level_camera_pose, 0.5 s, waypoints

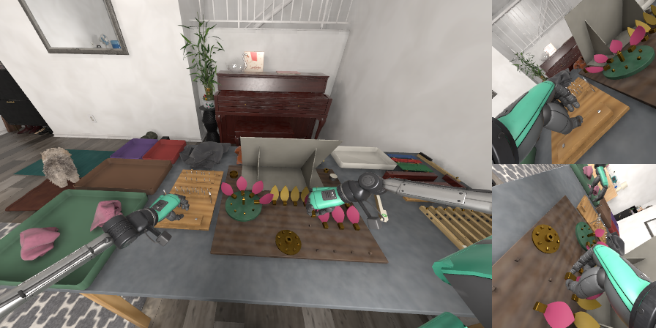R 254 499 375, 3 97 26, -100 0 10, 3, tips 15 32 124, 16 57 126, 7 44 64, -10 42 56, -22 41 51. L -227 512 386, 14 91 40, -31 42 -85, 15, tips 15 -31 125, 21 -62 126, 4 -62 126, -12 -62 122, -28 -65 109. Base. Camera 592, 1 60 80, 100 -2 0
R564625344503597526400500510003t500500500i500500500m500500500r500500500l500500500 L443628347514591540469542415015t500500500i500500500m500500500r500500500l500500500 B500500500

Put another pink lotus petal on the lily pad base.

R555611346511597523409500542000t502519493i504479491m500501499r500501499
